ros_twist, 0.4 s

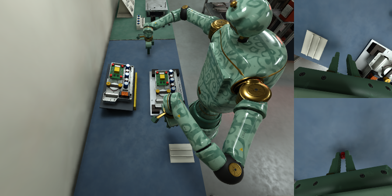R 500 -441 29, 0 0 -100, 0 -100 0, 14. L 404 270 134, 0 0 -100, 26 -96 0, 22. Base. Camera 504 557 819, 1 -55 -84, -100 0 -1

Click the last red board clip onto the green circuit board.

right_twist: {linear: {x: -0.011, y: 0.079, z: 0.162}, angular: {x: 0.00, y: 0.00, z: 0.00}}
right_gripper: {position: 0.007}
left_twist: {linear: {x: 0.000, y: 0.000, z: 0.000}, angular: {x: 0.00, y: 0.00, z: 0.00}}
left_gripper: {position: 0.022}
cmd_vel: {linear: {x: 0.000, y: 0.000}, angular: {z: 0.000}}
